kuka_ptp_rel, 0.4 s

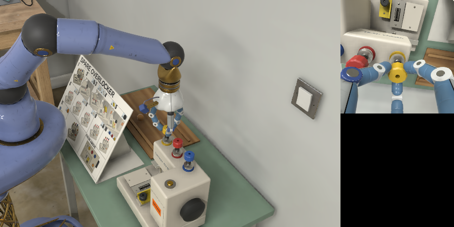R joints 91 41 61 95 -38 68 -77, 371 -365 268, 0 0 -100, 55 83 0, 23, tips 0 -19 146, 17 10 146, -18 10 146. Torso joints 572. Base. Camera -288 -1024 1037, 57 56 -61, 72 -69 4

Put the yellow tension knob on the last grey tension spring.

PTP_REL {A1 -5.61, A2 -4.92, A3 -9.96, A4 0.31, A5 7.52, A6 -3.83, A7 40.95}
GRIP(8.7)
